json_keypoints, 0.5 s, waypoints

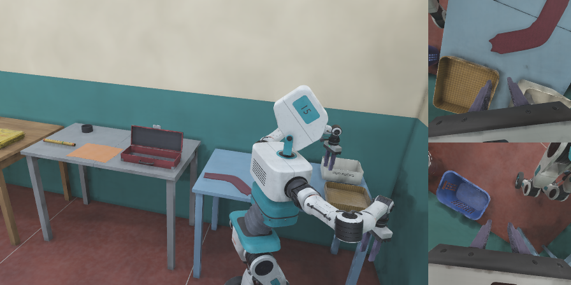R 304 -407 940, 0 0 -100, 0 100 0, 46. L 569 314 962, 0 0 -100, 0 100 0, 45. Base. Camera -644 -1238 1895, 24 88 -40, 97 -24 5
{"right": {"points": [303.6, -407.4, 1059.9, 303.8, -440.2, 939.9, 303.7, -374.6, 939.9]}, "left": {"points": [568.9, 314.3, 1082.3, 569.2, 346.6, 962.2, 569.0, 281.9, 962.3]}, "base": [0.0, 0.0, 0.000]}

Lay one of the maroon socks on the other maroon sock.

{"right": {"points": [372.8, -353.4, 1016.9, 359.9, -341.0, 893.8, 387.4, -285.1, 914.0]}, "left": {"points": [568.9, 314.4, 1082.3, 569.1, 346.4, 962.2, 569.1, 282.1, 962.3]}, "base": [-0.1, 0.0, 0.000]}
